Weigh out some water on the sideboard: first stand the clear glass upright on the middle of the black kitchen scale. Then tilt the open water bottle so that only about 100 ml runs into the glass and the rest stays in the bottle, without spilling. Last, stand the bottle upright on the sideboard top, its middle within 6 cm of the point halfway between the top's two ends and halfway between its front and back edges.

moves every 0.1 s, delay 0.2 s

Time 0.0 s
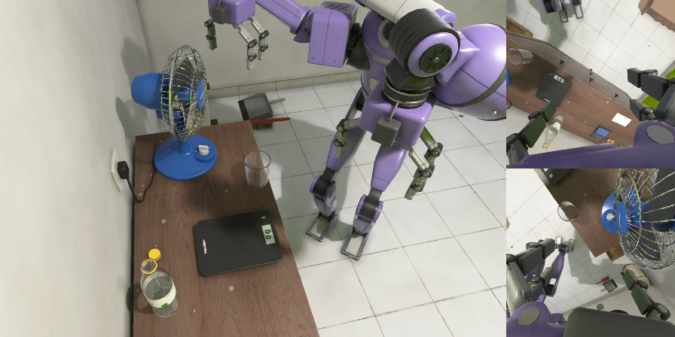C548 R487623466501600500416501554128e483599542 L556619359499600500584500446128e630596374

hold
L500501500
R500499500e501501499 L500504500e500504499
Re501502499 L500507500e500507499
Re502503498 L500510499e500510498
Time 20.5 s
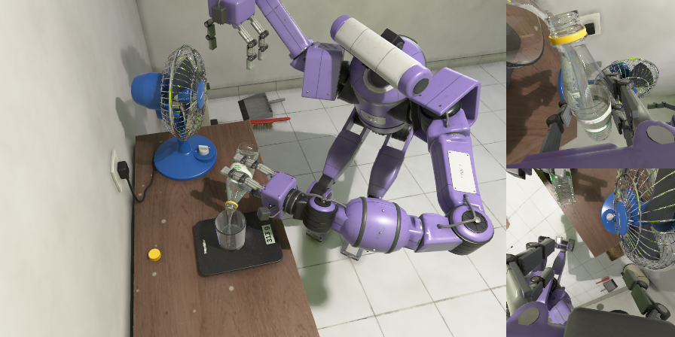C548 R487623466501600500416501554128e500603539 L489678405419508558490400500058e623677362

hold
hold
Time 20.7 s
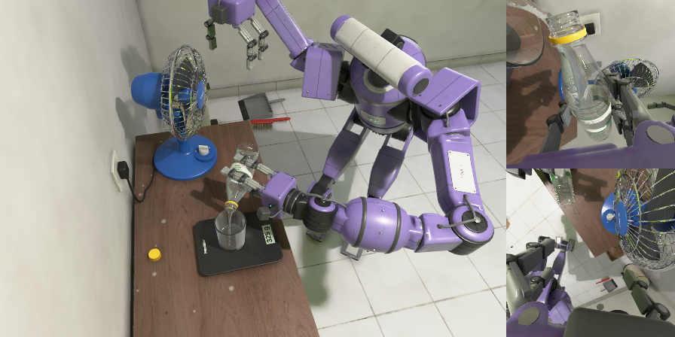C548 R487623466501600500416501554128e500603539 L489678405419508558490400500058e623677362

hold
hold
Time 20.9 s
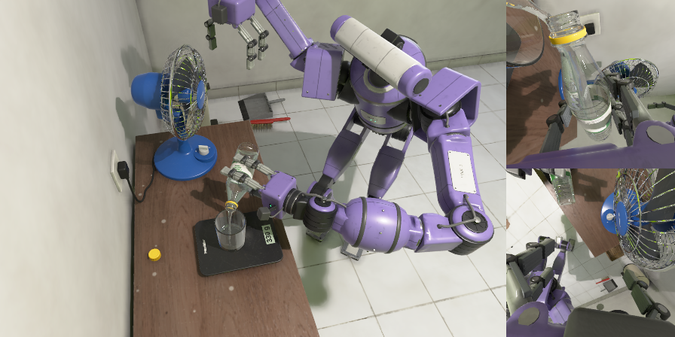C548 R487623466501600500416501554128e500603539 L489678405419508558490400500058e623677362

hold
hold
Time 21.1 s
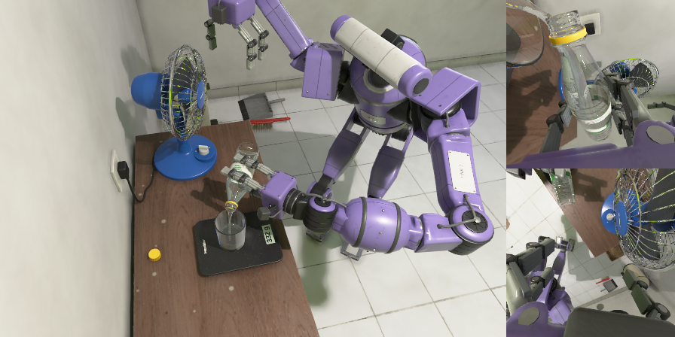C548 R487623466501600500416501554128e500603539 L489678405419508558490400500058e623677362

hold
hold
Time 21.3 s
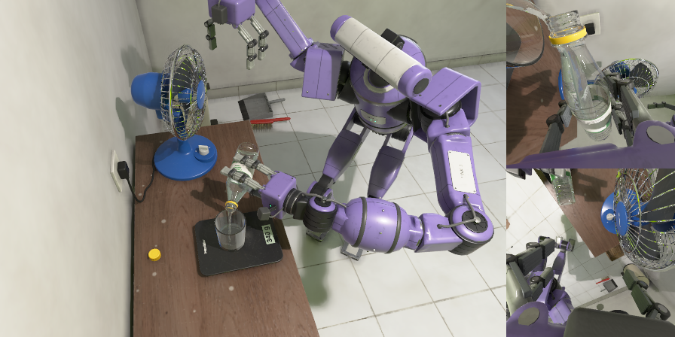C548 R487623466501600500416501554128e500603539 L489678405419508558490400500058e623677362

hold
hold
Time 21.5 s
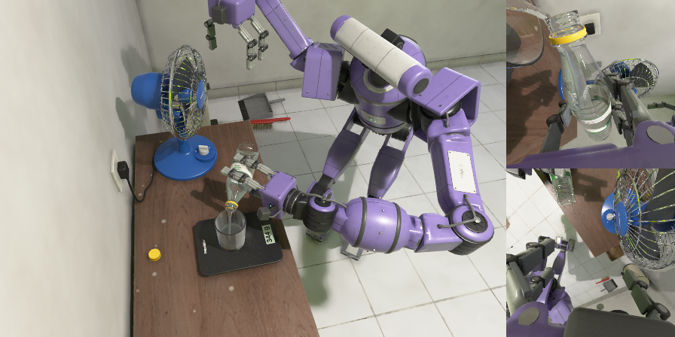C548 R487623466501600500416501554128e500603539 L489678405419508558490400500058e623677362

hold
hold
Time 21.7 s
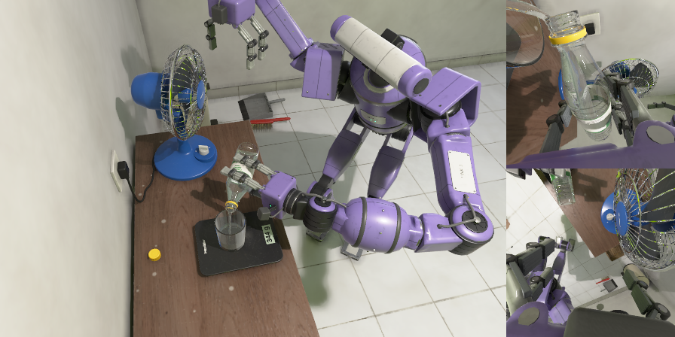C548 R487623466501600500416501554128e500603539 L489678405419508558490400500058e623677362

hold
hold
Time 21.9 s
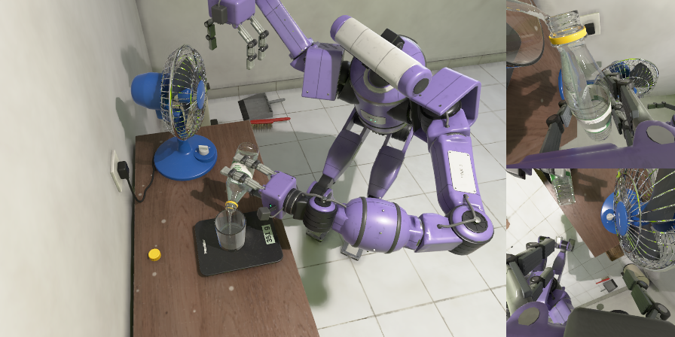C548 R487623466501600500416501554128e500603539 L489678405419508558490400500058e623677362

hold
hold
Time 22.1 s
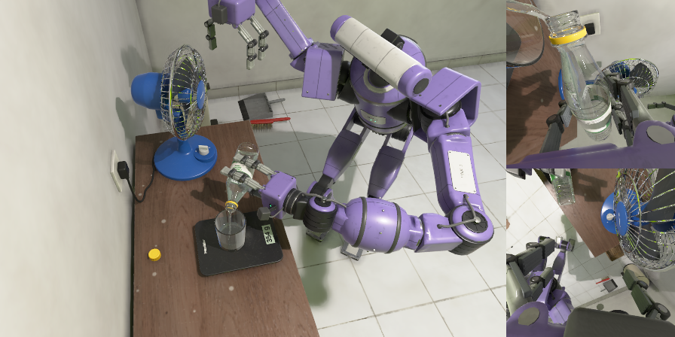C548 R487623466501600500416501554128e500603539 L489678405419508558490400500058e623677362

hold
hold
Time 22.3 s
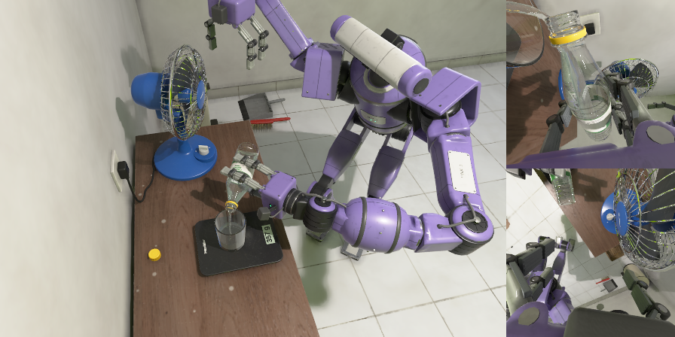C548 R487623466501600500416501554128e500603539 L489678405419508558490400500058e623677362

hold
hold
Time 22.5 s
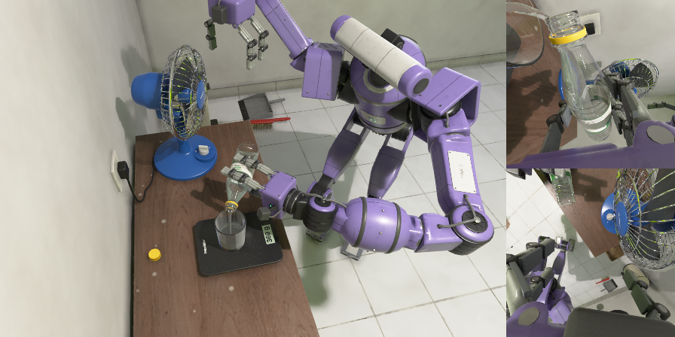C548 R487623466501600500416501554128e500603539 L489678405419508558490400500058e623677362

hold
hold
